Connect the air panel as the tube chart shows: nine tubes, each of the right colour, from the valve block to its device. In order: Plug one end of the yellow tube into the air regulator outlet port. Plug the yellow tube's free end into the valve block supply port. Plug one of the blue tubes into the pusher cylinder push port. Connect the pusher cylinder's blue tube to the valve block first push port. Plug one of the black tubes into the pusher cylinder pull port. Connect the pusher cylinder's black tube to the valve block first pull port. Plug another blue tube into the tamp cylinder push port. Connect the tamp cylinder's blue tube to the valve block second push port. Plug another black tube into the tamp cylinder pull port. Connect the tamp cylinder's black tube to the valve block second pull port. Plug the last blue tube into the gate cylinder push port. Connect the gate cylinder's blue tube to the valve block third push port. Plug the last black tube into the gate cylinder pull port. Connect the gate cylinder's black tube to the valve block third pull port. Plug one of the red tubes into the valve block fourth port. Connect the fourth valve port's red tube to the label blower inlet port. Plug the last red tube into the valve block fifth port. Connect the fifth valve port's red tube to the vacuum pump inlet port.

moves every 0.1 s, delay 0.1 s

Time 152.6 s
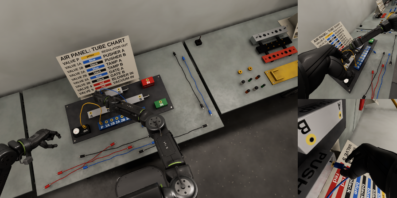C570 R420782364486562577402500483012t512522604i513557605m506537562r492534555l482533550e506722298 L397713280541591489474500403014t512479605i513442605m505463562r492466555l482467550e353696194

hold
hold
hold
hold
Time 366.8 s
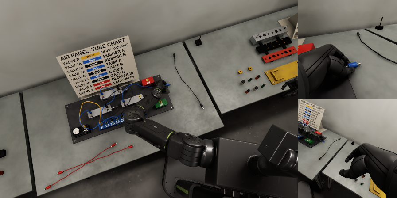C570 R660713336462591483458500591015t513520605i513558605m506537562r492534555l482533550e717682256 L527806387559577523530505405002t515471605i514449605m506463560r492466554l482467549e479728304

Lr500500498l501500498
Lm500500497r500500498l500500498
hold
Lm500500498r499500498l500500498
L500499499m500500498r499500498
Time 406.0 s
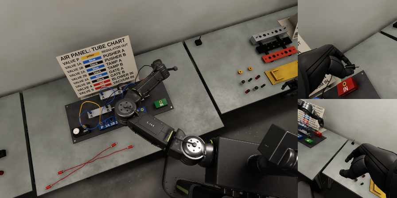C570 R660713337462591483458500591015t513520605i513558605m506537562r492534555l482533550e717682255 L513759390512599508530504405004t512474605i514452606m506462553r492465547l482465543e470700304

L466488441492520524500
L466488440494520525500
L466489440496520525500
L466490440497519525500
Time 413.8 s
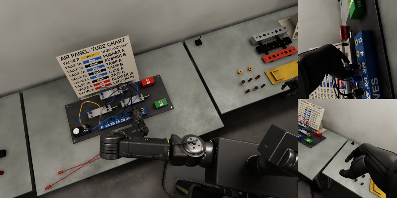C570 R660713337462591483458500591015t513520605i513558605m506537562r492534555l482533550e717682256 L471788335438570536457509410012t512478605i513443605m505464562r492466555l482467550e461694271

hold
L500498499
hold
L500499499501500500500
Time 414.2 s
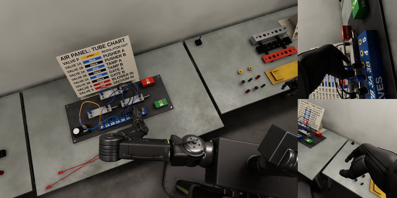C570 R660713337462591483458500591015t513520605i513558605m506537562r492534555l482533550e717682256 L471787335438570536457509410012t512478605i513443605m505464562r492466555l482467550e461693271

hold
hold
hold
hold
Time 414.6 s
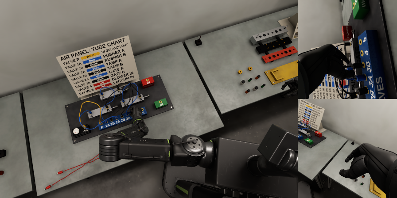C570 R660713337462591483458500591015t513520605i513558605m506537562r492534555l482533550e717682256 L471787335438570537457510410012t512478605i513443605m505464562r492466555l482467550e461693271

hold
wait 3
L500499500t500499500
L499499500t501493499i501506499m500500499r500500499l500500499
Lt500497500i500502500m500500501r500500501l501500500
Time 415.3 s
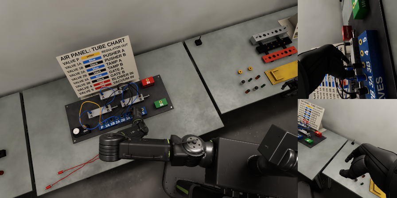C570 R660713337462591483458500591015t513520605i513558605m506537562r492534555l482533550e717682256 L471787335438570537457510410012t513478605i513443605m505464562r492466555l482467550e461693271

Lt500495500i500504500r500500501
Lt500497500i500503500m500500501r500500501
Lt500496500i500504500
Lt500496500i500504500
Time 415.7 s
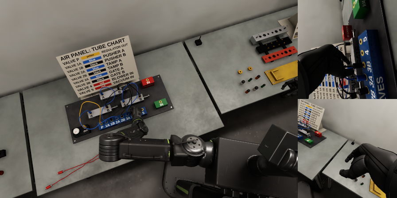C570 R660713337462591483458500591015t513520605i513558605m506537562r492534555l482533550e717682256 L470787336438570537457510410004t513472604i513448605m505464563r492466556l483467550e461693270

Lt499496500i500503500
Lt499496500i500504500
Lt500496500i501504500
Lt500495500i500504500
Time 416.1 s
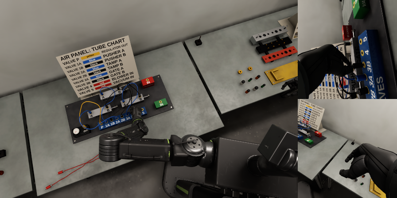C570 R660713337462591483458500591015t513520605i513558605m506537562r492534555l482533550e717682256 L470787336438570537457510410000t512468605i513452605m505464563r492466556l483467550e461693270

Lt500495500i500504500
Lt500494500i500505500
Lt500493499i501506499
Li501507499
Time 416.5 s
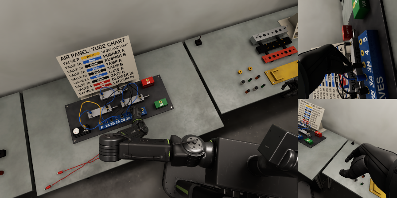C570 R660713337462591483458500591015t513520605i513558605m506537562r492534555l482533550e717682256 L471787335438570537457510410000t512467606i513453606m505464563r492466556l483467550e461693270

Lt500491498i501507498
Lt501481493i503517493m500500498r500500498l500500498
Lt503470487i505526487m500500497
Lt504467485i506529485r500500497
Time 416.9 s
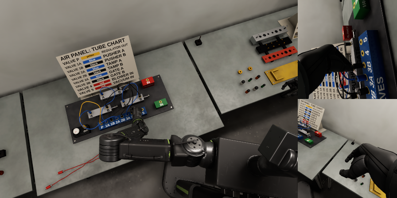C570 R660713337462591483458500591015t513520605i513558605m506537562r492534555l482533550e717682256 L471786335438570537457510410000t513467606i514456606m505464562r492466555l483467549e461693270

Lm500500497l501500498
L499503499m500500497r500500498
L499505498r500500498l501500498
L499506497m500500497r500500498l500500498
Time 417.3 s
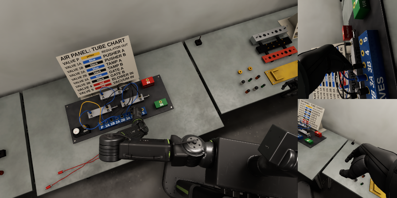C570 R660713337462591483458500591015t513520605i513558605m506537562r492534555l482533550e717682256 L471787336438569537457510410000t513465606i514457605m505464558r492466552l483467547e461693271

L499507497r500500498l500500498e500501508
Re500503501 L499507497m500500497r500500498l500500498e501501509
L498508498r500500498
L498509498m500500498r500500498
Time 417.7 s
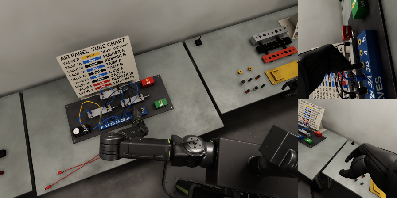C570 R660713336462591483458500591015t513520605i513558605m506537562r492534555l482533550e717682256 L471788335438569537457510410000t513465606i514457605m505464555r492467550l483467545e461693273

L498508499m500499498r500499498l500499499
L498507499
L498507498
Lr500499499l500499499
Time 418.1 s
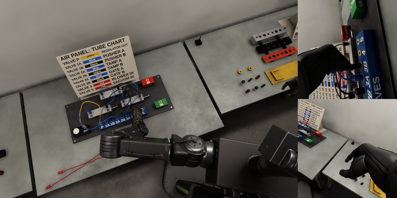C570 R660713336462591483458500591015t513520605i513558605m506537562r492534555l482533550e717682256 L471789335438569537457510410000t513465606i514457605m505463553r492466548l482467544e461694274

L498507498499500499500
hold
Lr499499499l500499500
hold
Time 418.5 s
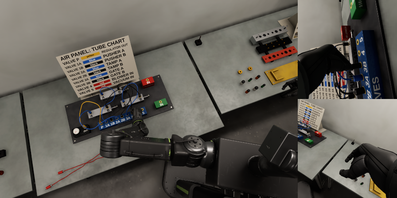C570 R660713336461591483458500591015t513520605i513558605m506537562r492534555l482533550e717682256 L471789335438569537457510410000t513465606i514457606m505463553r492465548l482466543e461694274

hold
hold
Lt503469486
hold
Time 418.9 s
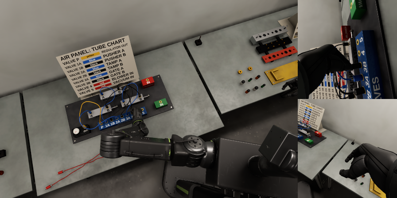C570 R660713336461591483458500591015t513520605i513558605m506537562r492534555l482533550e717682256 L471789335438569537457510410000t513465606i514457606m505463553r491464547l482465543e461694274

hold
L498501500
L498498501t503470486
L498497502t502478490i504520490m500500502r500500501l500500501
Lt500494497i501506497m500501503r500501503l500501503
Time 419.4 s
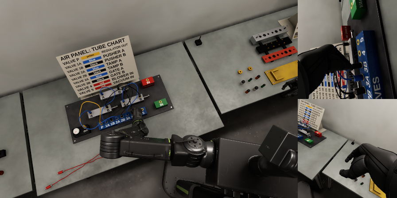C570 R660713336462591483458500591015t513520605i513558605m506537562r492534555l482533550e717682256 L471788335438570537457510410000t513464606i514456606m505463553r491464547l482465543e461693273

Lt500505499i500495500m500501508r500501505l500501504
Lt499507499i499494500m500499506l501502505
L500500499t499508499i499494500m500500506
Lt499507499r500500502
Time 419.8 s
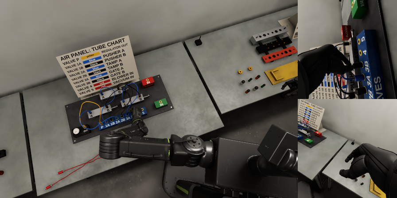C570 R660713337462591483458500591015t513520605i513558605m506537562r492534555l482533550e717682256 L470788335439570537457510410000t513467604i513452605m505463560r491465552l482466548e461693273

Lt500506500i500499500l500500502
L502498497t500508500i500498500r500500502
L509489493t500515500i500492500l500500501
L518477487499500499500t499516500
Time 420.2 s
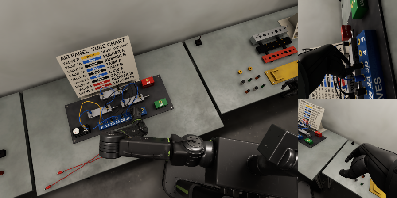C570 R660713337462591483458500591015t513520605i513558605m506537562r492534555l482533550e717682256 L471788335439570537457510410002t513471603i513449605m505463562r491465554l482467550e461693272

L526463482496501494500t499515500r500501501
L531454480492501487500t499504501
L531453486488502480500t500496501
L532456493485502475500t500494501
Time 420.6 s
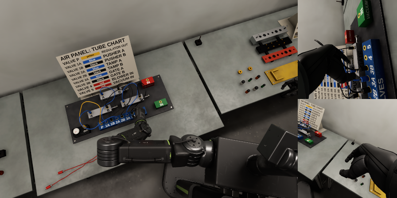C570 R660713336462591483458500591015t513520605i513558605m506537562r492534555l482533550e717682256 L477779331443575534458508410021t512486603i513442605m505463562r491466555l482467550e461686264

L533463503483503472500
L536470511483501470500t500497500
L537477517485495471500
L537482519487488473500t500499500
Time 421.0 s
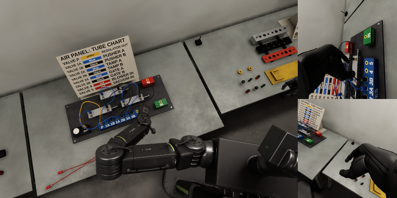C570 R660713336462591483458500591015t513520605i513558605m506537562r492534555l482533550e717682256 L489766329468593519458503409015t512480604i513442605m505463562r491466555l482467550e465672258

L537486519490482476500
L535488518492480480500
L526491512495485486500
hold
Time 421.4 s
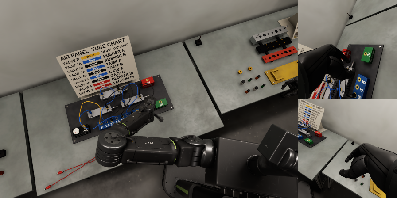C570 R660713337462591483458500591015t513520605i513558605m506537562r492534555l482533550e717682256 L503761336496600501477500403014t513480604i513442605m505463562r491466555l482467550e465668269

L504498501500497497500
hold
hold
L500500499
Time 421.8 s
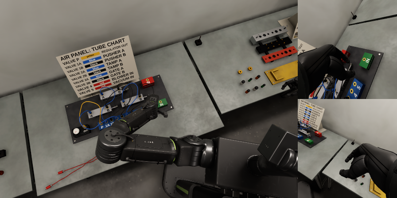C570 R660713337462591483458500591015t513520605i513558605m506537562r492534555l482533550e717682256 L506760337500600500482500402014t513480604i513442605m505463562r491466555l482467550e465668269

B500502503
B499507510
B498514522
B497522535
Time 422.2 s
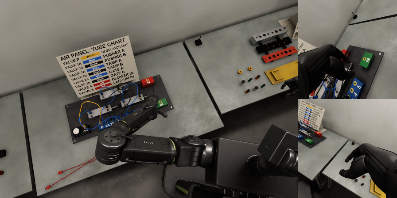C570 R659713337462591482457500591015t513520605i513558605m506537562r492534555l482533550e716682257 L504760336500600500483500401014t513480604i513442605m505463562r491466555l482467550e464669268

B495529547
B494536556
B492542565
B491546572
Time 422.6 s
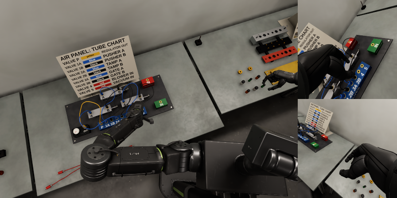C570 R630713347465591477445500583015t513520605i513558605m506537562r492534555l482533550e695682278 L478760324500600500497500400014t513480604i513442605m505463562r491466555l482467550e445669246

B490549578
B490551582
B490553584
B490553583
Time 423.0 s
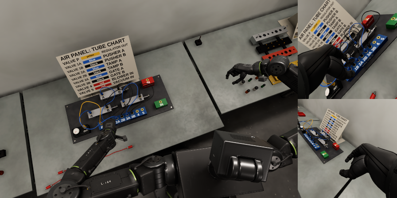C570 R591713352470591471430500571015t513520605i513558605m506537562r492534555l482533550e672682296 L446760300500600500517500401014t513480604i513442605m505463562r491466555l482467550e431669222

B490551581
B490549577
B491545571
B493540563
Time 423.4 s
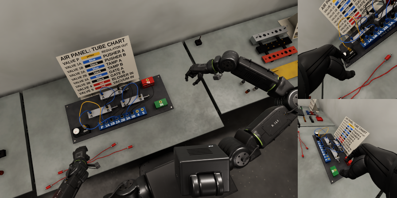C570 R538713348479591464414500551015t513520605i513558605m506537562r492534555l482533550e627682315 L411761261501600500541500409014t513480604i513442605m505463562r491466555l482467550e416668177

B494534555
B495528544
B497521532
B498513520
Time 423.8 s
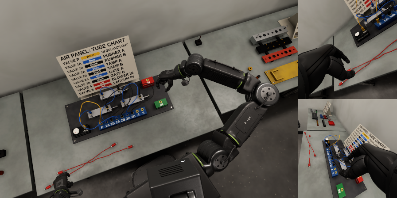C570 R511713340484591461408500539015t513520605i513558605m506537562r492534555l482533550e609682319 L397761237500600500553500415014t513480604i513442605m505463562r491466555l482467550e414669159

hold
hold
hold
hold
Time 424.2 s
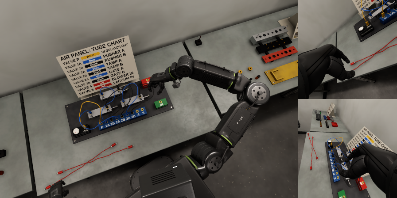C570 R505713338485591461407500536015t513520605i513558605m506537562r492534555l482533550e602682320 L394760230500600500556500417014t513480604i513442605m505463562r491466555l482467550e413669153

hold
hold
hold
hold
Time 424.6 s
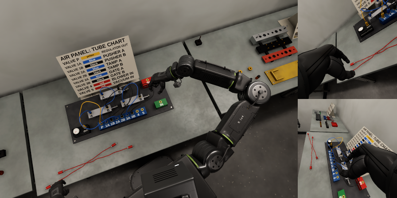C570 R505713338485591461407500536015t513520605i513558605m506537562r492534555l482533550e602682320 L395760230500600500556500417014t513480604i513442605m505463562r491466555l482467550e413669153

hold
L509505511
L517512522501500499500
L526520535504500496500
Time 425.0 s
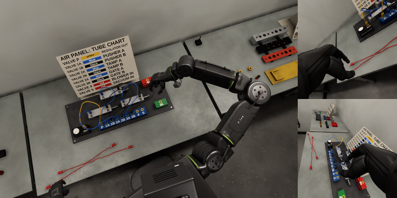C570 R505713338485591461407500536015t513520605i513558605m506537562r492534555l482533550e602682320 L396761232500600500556500417014t513480604i513442605m505463562r491466555l482467550e411672154

L530524542507501491500
L534527547511501485500
L535528549514501481500
L535529550517501478500
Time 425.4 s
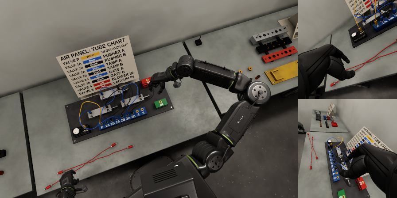C570 R505713338485591461407500536015t513520605i513558605m506537562r492534555l482533550e602682320 L404768244509599506556500417014t513480604i513442605m505463562r491466555l482467550e404685158

L535530550518502477500
L535531549519502476500
L535531548518502476500
L534531545516502477500
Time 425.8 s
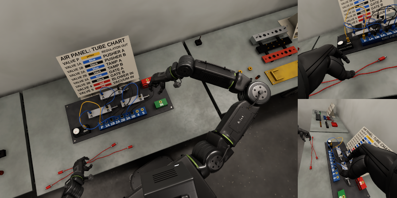C570 R505713338485591461407500536015t513520605i513558605m506537562r492534555l482533550e602682320 L419779264537589526554502416014t513479604i513442605m505463562r491466555l482467550e399708169

L531531540514501480500
L525532531511501486500
L519531522508500490500
L511522512
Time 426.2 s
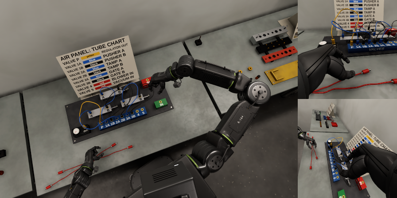C570 R505713338485591461407500536015t513520605i513558605m506537562r492534555l482533550e603682320 L429790277556574538553503415014t513479604i513442605m505463562r491466555l482467550e402726177

hold
L502504500
hold
hold
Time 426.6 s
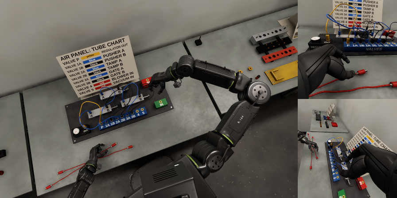C570 R505713338485591461407500536015t513520605i513558605m506537562r492534555l482533550e603682320 L431794280558571540553503416014t513479604i513442605m505463562r491466555l482467550e403730178

L500499499
hold
hold
L499499499
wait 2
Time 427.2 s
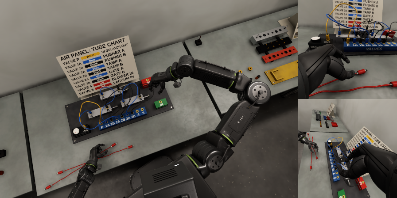C570 R505713338485591461407500536015t513520605i513558605m506537562r492534555l482533550e603682320 L431794280558571540554503416014t513479604i513442605m505463562r491466555l482467550e403730178

hold
L501499499
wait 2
L510504505
L519509511
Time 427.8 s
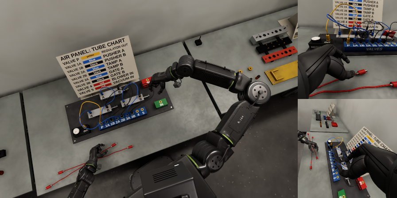C570 R505713338485591461407500536015t513520605i513558605m506537562r492534555l482533550e603682320 L431794280558571540554503416014t513479604i513442605m505463562r491466555l482467550e403730178

L526515515
L526519515
L520521511
L513522506
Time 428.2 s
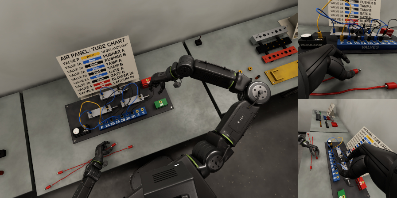C570 R505713338485591461407500536015t513520605i513558605m506537562r492534555l482533550e602682320 L440800285558571540554503416014t513479604i513442605m505463562r491466555l482467550e408739182

L506519502
L502516500
hold
L500504499
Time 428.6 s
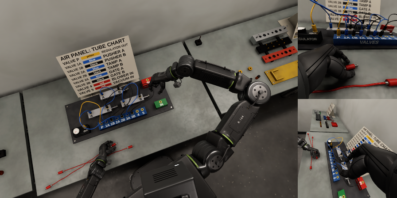C570 R505713338485591461407500536015t513520605i513558605m506537562r492534555l482533550e603682320 L441805286558571540553503416014t513479604i513442605m505463562r491466555l482467550e410743184

hold
Lt498498500i499503500
Lt498496500i500505500
Li500505500
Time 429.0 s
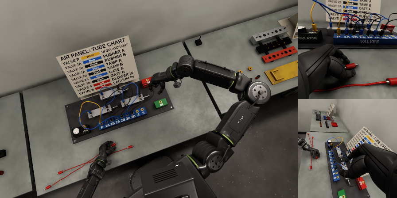C570 R505713338485591461407500536015t513520605i513558605m506537562r492534555l482533550e602682320 L441806286558571540553503416013t515479604i513443606m505463562r491466555l482467550e411743184

Lt498496500i500506500
Lt498496500i500506500
Lt498496500i500507500
Lt498496500i501508499
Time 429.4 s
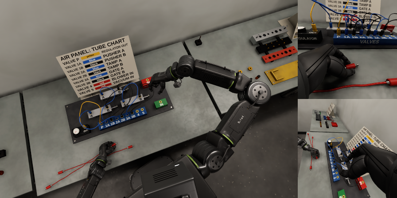C570 R505713338485591461407500536015t513520605i513558605m506537562r492534555l482533550e602682320 L441806286558571540554504416006t515474605i513448606m505463562r491466555l482467550e411743184

hold
Lt498494498i501508497
Lt499489496i502513495m500500498r500500498l501500498
Lt500485494i503517493m500500497
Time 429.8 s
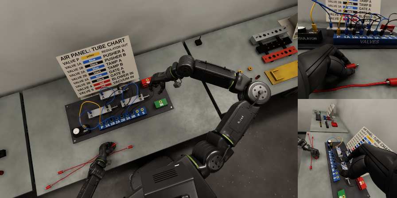C570 R505713338485591461407500536015t513520605i513558605m506537562r492534555l482533550e602682320 L441806286558571540554503416004t515474605i513451606m505463562r491466555l482467550e411743184

Lr500500497
L500502499t499485495m500500497l501500498
Lm500500497r500500498
hold
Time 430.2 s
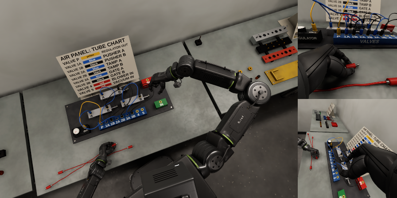C570 R505713338485591461407500536015t513520605i513558605m506537562r492534555l482533550e602682320 L441806286558571540554503416003t516473604i516451606m505463558r491466552l483467547e411743184

Lm500500497r500500498l500500498
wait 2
L500487505499502502500m500500498r500499498l500500498
L501473512498505504500
L504461520495511510500e466465534
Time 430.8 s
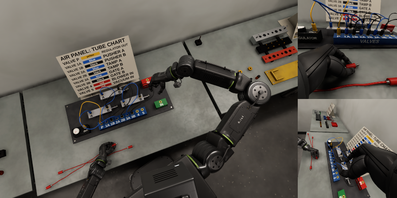C570 R505713338485591461407500536015t513520605i513558605m506537562r492534555l482533550e602682320 L441806286558571539553503415003t515473604i516451606m505463555r492466550l482467545e410743184

L507459524492516516500m500499499r500499498l500499499
L510462526490520521500
L512467526489522524500
L515471525490522525500
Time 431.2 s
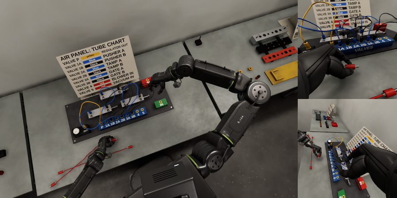C570 R505713338485591461407500536015t513520605i513558605m506537562r492534555l482533550e603682320 L443792294550584523537504407003t511473604i516452606m505462553r492465548l482466543e398729202

L517474525492523526500
L519477525494523526500
L521480525496523526500
L524484524498522526500e508481555
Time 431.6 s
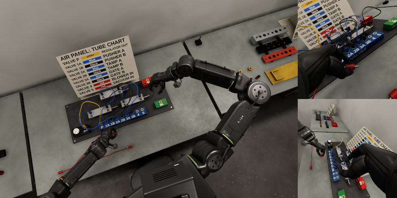C570 R505713338485591461407500536015t513520605i513558605m506537562r492534555l482533550e603682320 L448784303526596506510503401003t511473604i516452606m505462553r492465547l482466543e397721220

L526487522500522526500
L528490521501522526500t502490497i499511496r500499499l500499499
L529493520503522526500t503488497i500513495
L530496519505522525500t502493498i499508497l500499500
